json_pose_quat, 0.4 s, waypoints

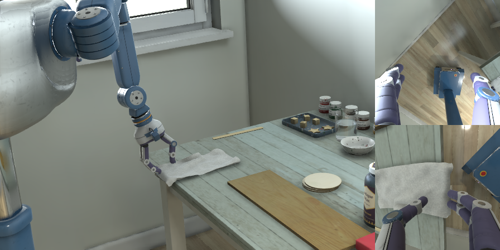R 426 -228 34, 12 -30 -95, -68 67 -30, 38, tips 0 -28 146, 12 27 147, -12 27 147. L 659 225 307, 0 0 -100, 0 -100 0, 126, tips 0 75 145, 12 -74 147, -12 -74 147. Camera -1117 -874 759, 88 32 -34, 31 -95 -8
{"right": {"position": [0.426, -0.228, 0.034], "rotation": [0.000, 0.369, -0.915, 0.163], "gripper": 0.038, "thumb": [0.000, -0.028, 0.146], "index": [0.012, 0.027, 0.147], "middle": [-0.012, 0.027, 0.147]}, "left": {"position": [0.659, 0.225, 0.307], "rotation": [0.001, -1.000, -0.001, 0.001], "gripper": 0.126, "thumb": [0.000, 0.075, 0.145], "index": [0.012, -0.074, 0.147], "middle": [-0.012, -0.074, 0.147]}}

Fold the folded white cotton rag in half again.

{"right": {"position": [0.421, -0.224, 0.005], "rotation": [-0.070, 0.373, -0.906, 0.187], "thumb": [0.000, -0.029, 0.146]}, "left": {"rotation": [0.001, -1.000, -0.001, 0.000]}}
